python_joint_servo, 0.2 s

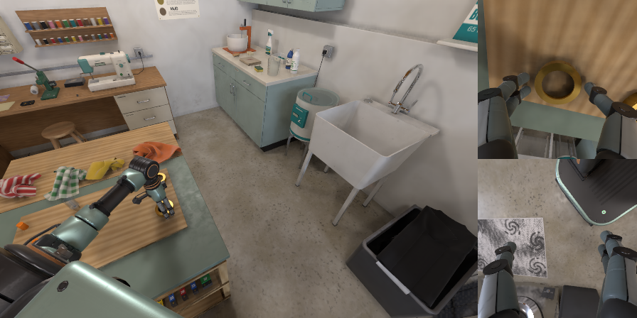R joints -41 8 86 6 -56 -50, 51 -300 640, -18 -4 -98, 61 78 -14, 126, tips 0 -75 146, 12 74 147, -12 74 147. L joints 0 46 91 46 -91 -116, 417 485 897, 0 0 -100, 45 89 0, 85, tips 0 52 145, 12 -51 147, -12 -50 147. Torso joints 822. Base. Camera 128 31 1588, 67 26 -69, 37 -93 0
right.servo_j([-0.708, 0.143, 1.507, 0.097, -0.979, -0.877])
right.gripper.move(0.126)
right.move_thumb(0.000, -0.075, 0.146)
right.move_index(0.012, 0.074, 0.147)
right.move_middle(-0.012, 0.074, 0.147)
left.servo_j([0.001, 0.799, 1.594, 0.798, -1.589, -2.024])
left.gripper.move(0.085)
left.move_thumb(0.000, 0.052, 0.145)
left.move_index(0.012, -0.051, 0.147)
left.move_middle(-0.012, -0.050, 0.147)
torso.move(0.822)
base.move(0.000, 0.000, 0.000)

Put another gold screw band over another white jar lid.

left.servo_j([-0.001, 0.783, 1.582, 0.778, -1.577, -2.032])
left.gripper.move(0.086)
left.move_middle(-0.012, -0.051, 0.147)
